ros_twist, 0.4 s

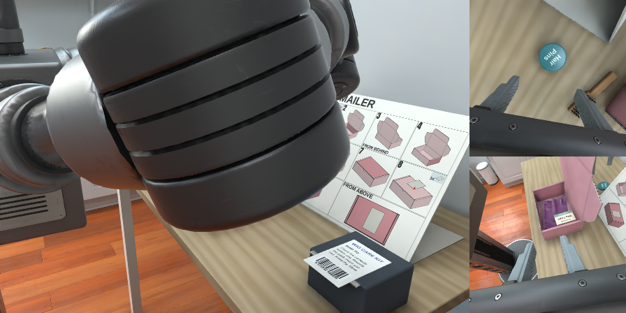R 407 -246 252, 0 79 -62, 100 0 0, 40. L 693 163 91, 6 -16 -99, -94 -35 0, 88. Base. Camera 112 -765 425, 42 84 -34, 89 -45 0

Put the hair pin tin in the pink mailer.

right_twist: {linear: {x: 0.000, y: 0.000, z: 0.000}, angular: {x: 0.00, y: 0.00, z: 0.00}}
right_gripper: {position: 0.040}
left_twist: {linear: {x: 0.010, y: -0.055, z: -0.019}, angular: {x: -0.01, y: 0.00, z: 0.05}}
left_gripper: {position: 0.088}
cmd_vel: {linear: {x: 0.000, y: 0.000}, angular: {z: 0.000}}
